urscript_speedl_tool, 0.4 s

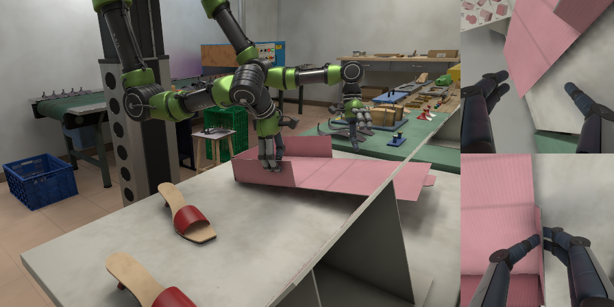R 112 324 786, 16 98 -11, -57 0 -82, 0, tips 0 -2 142, 12 11 145, -12 10 145. L 403 308 964, -6 55 -83, 3 84 55, 89, tips 0 54 145, 12 -53 147, -12 -53 147. Base. Camera 1213, -1 34 94, 100 4 0

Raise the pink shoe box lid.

speedl(in_tool([-0.031, -0.002, -0.026, 0.01, 0.17, 0.00]), a=5) # right
rq_move(255) # right
set_thumb([0.000, 0.000, 0.000]) # right
set_index([0.000, 0.000, 0.000]) # right
set_middle([0.000, 0.000, 0.000]) # right
speedl(in_tool([0.001, -0.003, 0.030, 0.23, 0.10, 0.08]), a=5) # left
rq_move(74) # left
set_thumb([0.000, 0.000, 0.000]) # left
set_index([0.000, 0.000, 0.000]) # left
set_middle([0.000, 0.000, 0.000]) # left
set_base([0.000, 0.000, 0.000])
